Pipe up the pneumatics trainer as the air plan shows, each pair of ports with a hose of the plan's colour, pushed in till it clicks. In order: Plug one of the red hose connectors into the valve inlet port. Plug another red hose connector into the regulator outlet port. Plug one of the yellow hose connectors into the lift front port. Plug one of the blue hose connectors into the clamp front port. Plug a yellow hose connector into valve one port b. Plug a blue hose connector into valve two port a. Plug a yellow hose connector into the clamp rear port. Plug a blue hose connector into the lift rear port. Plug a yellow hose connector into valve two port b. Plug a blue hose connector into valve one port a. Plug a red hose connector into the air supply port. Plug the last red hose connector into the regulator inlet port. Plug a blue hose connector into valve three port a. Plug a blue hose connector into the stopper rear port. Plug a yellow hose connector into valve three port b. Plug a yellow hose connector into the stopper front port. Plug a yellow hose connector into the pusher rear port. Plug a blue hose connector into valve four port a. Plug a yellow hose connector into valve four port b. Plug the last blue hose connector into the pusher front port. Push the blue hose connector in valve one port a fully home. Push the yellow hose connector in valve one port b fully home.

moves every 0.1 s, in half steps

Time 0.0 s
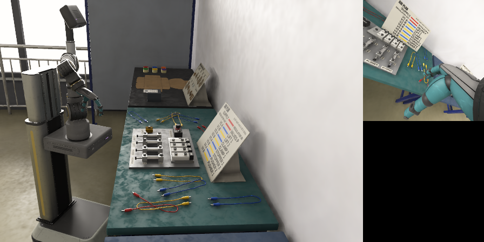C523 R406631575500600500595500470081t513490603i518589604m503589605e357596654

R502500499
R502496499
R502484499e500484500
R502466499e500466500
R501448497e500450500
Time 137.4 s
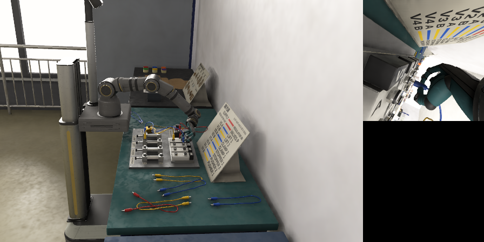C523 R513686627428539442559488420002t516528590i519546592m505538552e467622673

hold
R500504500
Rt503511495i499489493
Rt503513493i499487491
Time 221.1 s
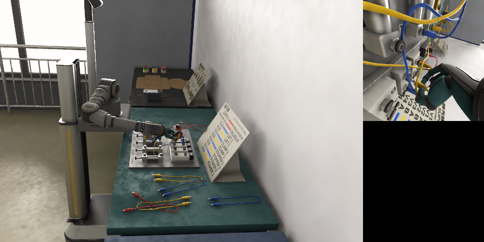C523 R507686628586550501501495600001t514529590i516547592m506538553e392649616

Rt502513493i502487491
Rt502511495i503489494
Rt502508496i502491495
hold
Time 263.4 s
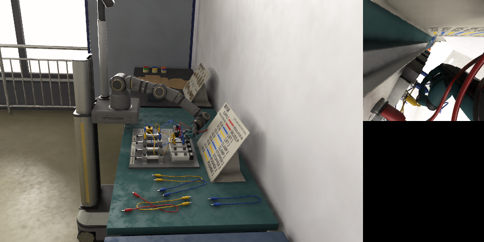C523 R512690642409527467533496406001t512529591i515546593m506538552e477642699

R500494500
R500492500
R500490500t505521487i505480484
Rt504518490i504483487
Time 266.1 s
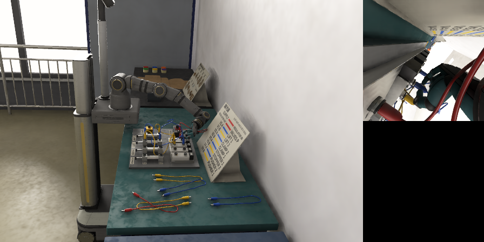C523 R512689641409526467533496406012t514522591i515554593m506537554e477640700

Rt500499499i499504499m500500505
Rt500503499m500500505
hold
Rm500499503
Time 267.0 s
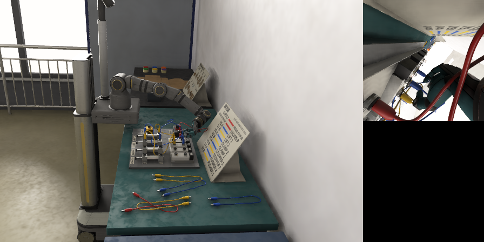C523 R514685642409527467533496406013t514521590i514558592m506536562e477640700

R524402501504500494500
R503402471506500484500
R480412437510500476500
R458430407512500471500
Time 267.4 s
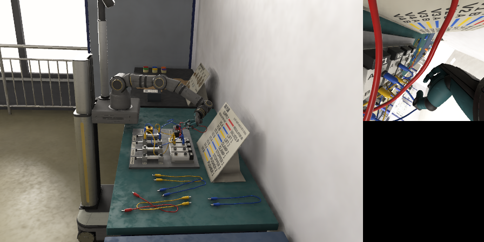C523 R515673639411533468533497406013t514521590i514558592m506536562e477627699

R446444388512500471500
R441454382512500473500
R440462380511500476500e459428454
R445468386510500476500e462446457
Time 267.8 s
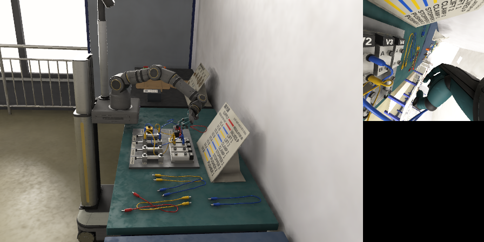C523 R506665620418549471533499405013t514521590i514558592m506536562e471611692

R449472396510500478500
R456476406510500478500
R460480417510500478500
R468484435508500477500
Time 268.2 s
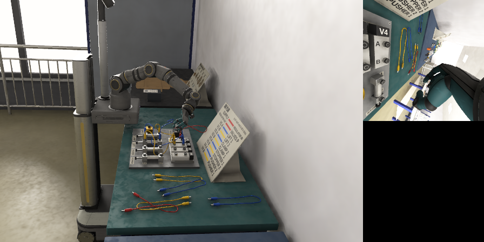C523 R499662605424559474532500405013t514521590i514558592m506536562e465605685

R478488453507500480500
R487492475505498485500
hold
R498498496
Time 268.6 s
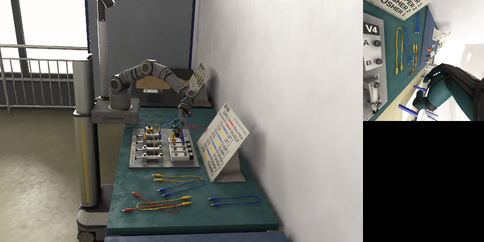C523 R497661601429566475533500406013t514521590i514558592m506536562e462602683

hold
hold
hold
B498495500
B494486500
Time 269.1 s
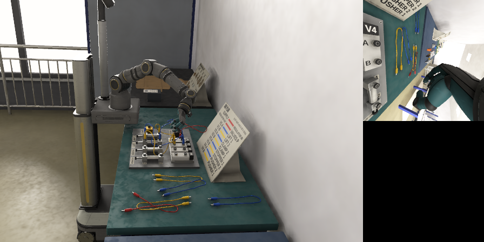C523 R497660600429566475533499406013t514521590i514558592m506536562e462602682

B489476500
B485466500
B481457500
B478449499
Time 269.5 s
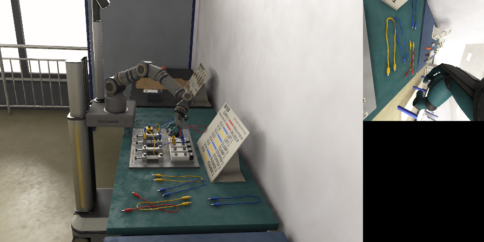C523 R492661585429566475533499406013t514521590i514558592m506536562e457602669

B475443499
B473438500
R499500498 B471436500
B471435500
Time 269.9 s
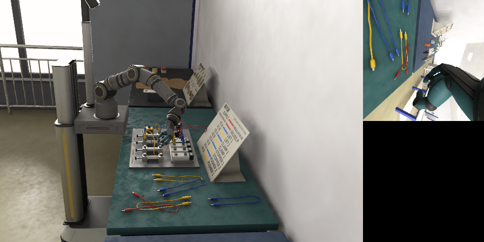C523 R482661558429566475533500406013t514521590i514558592m506536562e448602644

B471435499
B472437499
B474441499
B477447500
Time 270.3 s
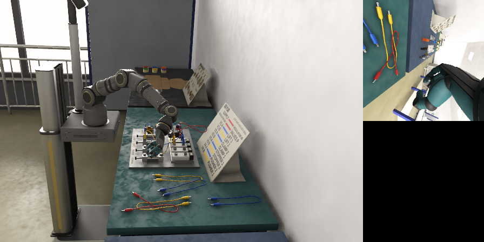C523 R473661532429566475533500405013t514521590i514558592m506536562e439602617

B480454500
B483462500
B487471500
B492482500
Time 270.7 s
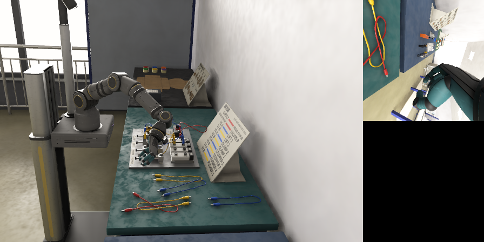C523 R468661517429566475533500405013t514521590i514558592m506536562e433602600

B497492500
hold
hold
hold
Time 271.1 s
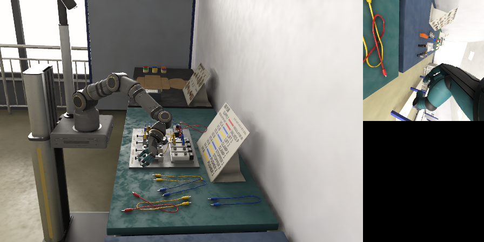C523 R468661516429566475533500405013t514521590i514558592m506536562e433602598

hold
R492522486502500495500
R486548471504500490500
R476582454505502487500
R469604442505502487500
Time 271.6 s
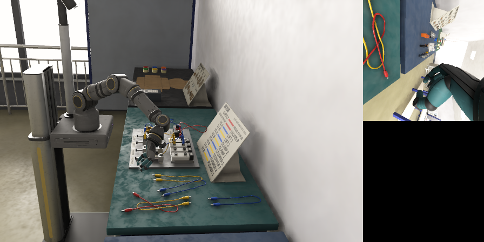C523 R466666513431569476532500405013t514521590i514558592m506536562e432604596

R468614440503500488500
R469616442503500488500
R474608450504500490500
R478598459502500490500
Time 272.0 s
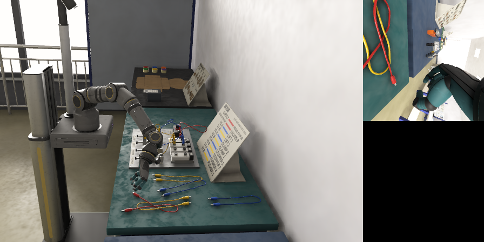C523 R461684504435573479532500405013t514521590i514558592m506536562e432613589

R486586471502500490500
R490572481
R493550490502500495500
hold
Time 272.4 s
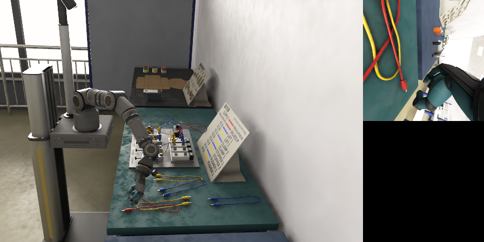C523 R460696500438576480531500405013t514521590i514558592m506536562e432620585

hold
hold
hold
R499518503499498498500
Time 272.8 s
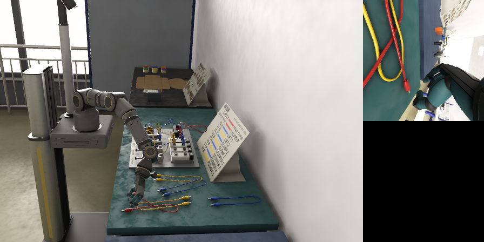C523 R459698500439577480531500405013t514521590i514558592m506536562e432621584

R498534505
R498546505500496496500e510520504
R497546503
R496542502
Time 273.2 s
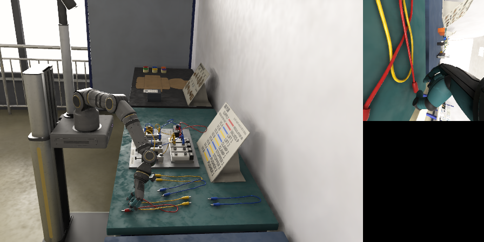C523 R459704500441578479533500406013t514521590i514558592m506536562e433624585

R496536500
R496526500
hold
hold
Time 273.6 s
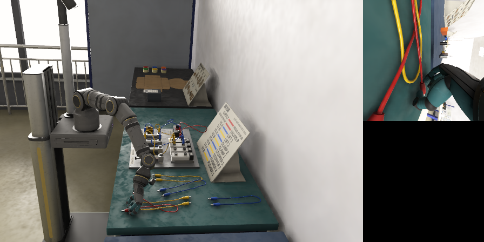C523 R458708500441578479533500406013t514521590i514558592m506536562e433627585

hold
Rt500502500i500497500
Rt501504500i501495500
hold
Rt501503500i501495500
Rt500502500i500495500
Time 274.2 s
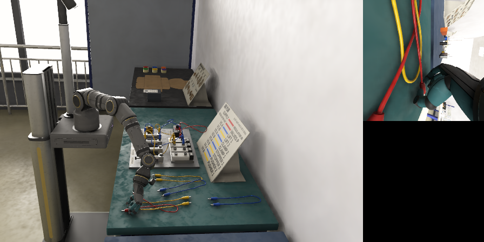C523 R458708500441578479533499406007t514525590i515553591m506536562e433627585

Rt500502500
Rt500502500i500495500
Rt500503500i500495500
Rt500501500i500499500
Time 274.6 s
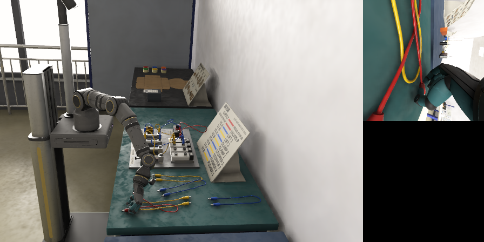C523 R458708500441578479533499406003t514527590i515549592m506536562e433627585

Rt501504497i501495497
Rt501510494i502490493m500500498
Rt502515492i503486491m500500497
Rt502514493
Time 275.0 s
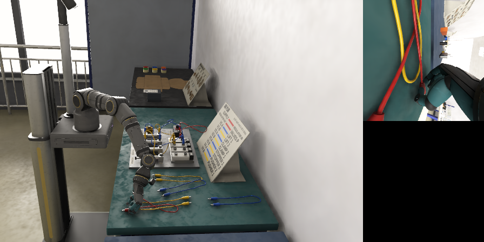C523 R458708500441578479533500406002t515528589i515548591m506536560e433627585

Rt502515492i503485491m500500497
Rm500500497
hold
Rt502515492i503484490m500500497
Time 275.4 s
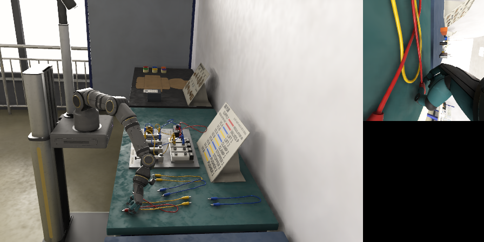C523 R458708500441578479533499406002t515528590i516548591m506536557e433627585

hold
hold
R507470501503504492500m500501498
R515436505506508482500
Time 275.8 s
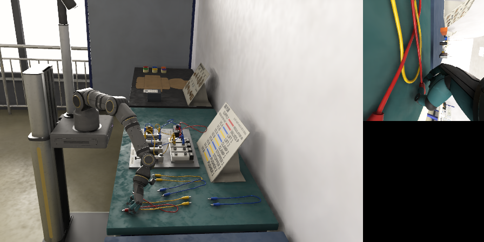C523 R459708501441578479533500406002t515528590i516548592m506537555e433626585

R524394505509514470500t502514493i503486491
R529368507512518462500t501510496i502490494m500501498
R533354506512520458500t501507496i502492495
R536348504512520456500t501508496i502491495
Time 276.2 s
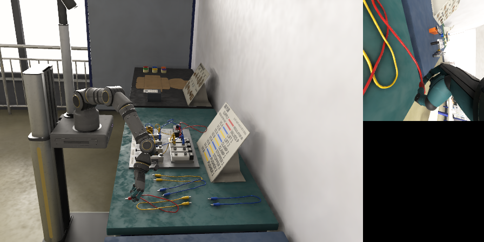C523 R463691502455588488525500403002t515528590i517548592m506538552e429613584

R538346501511520454500t502510495i501489493
R539346501508522453500t501509496i500490494e462438508
R539346501508522453500t501507497i499492495e463448505
R539346501506520454500t501506497i501493495m500500501e464458502
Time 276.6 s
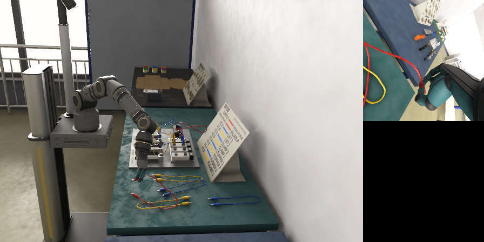C523 R470667502477597496514499401003t514528590i515548592m506538552e422602585

R538346503506520452500e462464499
R536348504504520453500e467470499
R534348509501522452500e468470501
R531348513501522452500e472470505
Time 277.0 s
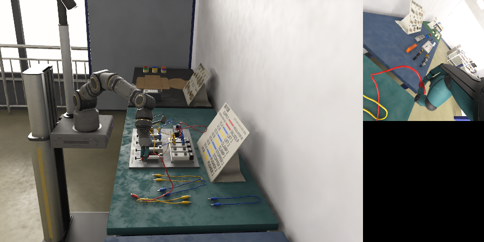C523 R476644503502600500503500400003t515528590i516548591m506538553e417597585

R524348520499522452500e471462514
R519348529499520452500e467456520
R512348538496520454500e459446531
R505352548496520454500e453440542
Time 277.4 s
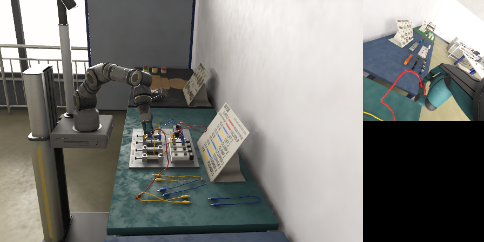C523 R480621506527596497491500400003t515528590i516548591m506538553e412590588

R496356558494520455500e450434556
R490360567494518455500
R483366577493518457500
R475370585492518460500
